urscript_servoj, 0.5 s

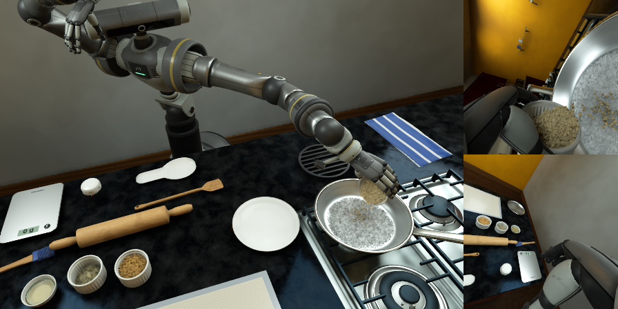R joints 149 9 -66 95 -82 114 -91, 425 72 460, 0 0 -100, 100 0 0, 81, tips 13 -10 103, 18 89 104, 3 89 105, -11 90 102, -24 88 86. L joints -35 78 67 57 34 -55 19, 318 913 143, -29 44 -85, -51 -82 -25, 81, tips 14 13 102, 18 -83 104, 4 -81 106, -10 -77 103, -23 -73 92. Torso joints 206. Camera 1026 904 809, -64 -41 -65, -49 87 -6
servoj([2.6065, 0.1540, -1.1508, 1.6538, -1.4379, 1.9936, -1.5946]) # right
rq_move(0) # right
set_thumb([0.013, -0.010, 0.103]) # right
set_index([0.018, 0.089, 0.104]) # right
set_middle([0.003, 0.089, 0.105]) # right
set_ring([-0.011, 0.090, 0.102]) # right
set_little([-0.024, 0.088, 0.086]) # right
servoj([-0.6058, 1.3538, 1.1618, 1.0024, 0.5866, -0.9596, 0.3321]) # left
rq_move(0) # left
set_thumb([0.014, 0.013, 0.102]) # left
set_index([0.018, -0.083, 0.104]) # left
set_middle([0.004, -0.081, 0.106]) # left
set_ring([-0.010, -0.077, 0.103]) # left
set_little([-0.023, -0.073, 0.092]) # left
set_torso([0.206])

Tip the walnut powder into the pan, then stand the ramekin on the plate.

servoj([2.6057, 0.1547, -1.1507, 1.6547, -1.4378, 1.9933, -1.5946]) # right
servoj([-0.6693, 1.4121, 1.0887, 1.0495, 0.4146, -1.0202, 0.3301]) # left
rq_move(44) # left
set_thumb([0.010, -0.010, 0.105]) # left
set_index([0.017, -0.057, 0.105]) # left
set_middle([0.004, -0.057, 0.103]) # left
set_ring([-0.010, -0.075, 0.103]) # left
